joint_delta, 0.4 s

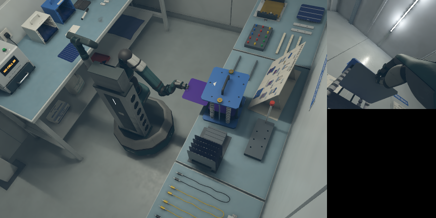R joints 95 5 139 -96 6, 33 -500 124, -2 -100 9, -8 9 99, 0, tips 14 42 124, 23 51 125, 6 53 125. Torso joints 237. Base. Camera -861 -1008 1564, 41 34 -85, 42 -89 -16

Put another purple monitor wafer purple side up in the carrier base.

R499528464509499501t502519492i497488495m499491495 B500500500
